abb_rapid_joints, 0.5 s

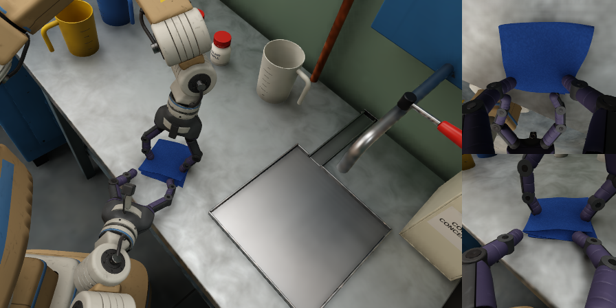R joints 56 -4 -86 93 -20 -24 153, 279 251 817, 8 92 -39, 99 -13 -10, 63, tips 0 -28 146, 0 51 147. L joints -47 136 38 117 -52 30 -34, 319 294 825, -19 -21 -96, 97 -21 -15, 58, tips 0 38 146, 0 -37 147. Torso joints 378. Camera 402 -98 1490, 7 54 -84, 99 5 12
T_ROB_R: MoveAbsJ [55.6,-3.6,-86.2,92.8,-19.9,-23.8,153.1], vmax, fine, tool0;
T_ROB_R: g_MoveTo 63.0;
T_ROB_R: Set_thumb [0.0,-28.4,145.9];
T_ROB_R: Set_index [0.0,51.2,146.9];
T_ROB_L: MoveAbsJ [-47.0,135.8,38.4,116.8,-51.8,29.8,-34.3], vmax, fine, tool0;
T_ROB_L: g_MoveTo 57.9;
T_ROB_L: Set_thumb [0.0,37.5,145.9];
T_ROB_L: Set_index [0.0,-37.0,146.9];
Set_torso [378.0];

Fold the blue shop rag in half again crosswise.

T_ROB_R: g_MoveTo 62.9;
T_ROB_R: Set_thumb [0.0,-28.6,146.0];
T_ROB_R: Set_index [0.0,51.2,146.1];
T_ROB_L: MoveAbsJ [-47.5,136.6,39.3,117.6,-51.2,29.4,-32.4], vmax, fine, tool0;
T_ROB_L: g_MoveTo 58.2;
T_ROB_L: Set_thumb [0.0,37.7,146.3];
T_ROB_L: Set_index [0.0,-37.1,147.1];
